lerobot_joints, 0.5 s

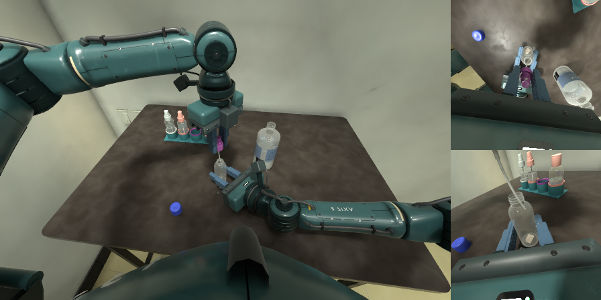R joints 55 36 -97 119 -30 -37 -91, 424 53 35, 63 75 -21, 76 -65 0, 33. L joints 98 24 -86 102 99 -96 129, 416 51 154, 0 0 -100, 77 -64 0, 22. Torso joints 270. Base. Head 5 45. Camera 110 7 444, 70 6 -71, 9 -100 0
{"right_j1.pos": 55.2, "right_j2.pos": 36.1, "right_j3.pos": -96.7, "right_j4.pos": 118.8, "right_j5.pos": -30.0, "right_j6.pos": -37.4, "right_j7.pos": -91.2, "right_grip.pos": 30, "left_j1.pos": 98.2, "left_j2.pos": 24.5, "left_j3.pos": -86.3, "left_j4.pos": 102.4, "left_j5.pos": 98.8, "left_j6.pos": -95.5, "left_j7.pos": 129.0, "left_grip.pos": 20, "t1.pos": 270.2, "forward.pos": 0.0, "left.pos": 0.0, "turn_left.pos": 0.0, "pan.pos": 5.0, "tilt.pos": 45.0}

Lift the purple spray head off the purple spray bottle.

{"right_j1.pos": 55.2, "right_j2.pos": 36.0, "right_j3.pos": -96.7, "right_j4.pos": 118.8, "right_j5.pos": -30.0, "right_j6.pos": -37.4, "right_j7.pos": -91.2, "right_grip.pos": 0, "left_j1.pos": 100.6, "left_j2.pos": 24.5, "left_j3.pos": -84.1, "left_j4.pos": 102.2, "left_j5.pos": 101.7, "left_j6.pos": -98.2, "left_j7.pos": 129.6, "left_grip.pos": 0, "t1.pos": 270.2, "forward.pos": 0.0, "left.pos": 0.0, "turn_left.pos": 0.0, "pan.pos": 5.0, "tilt.pos": 45.0}
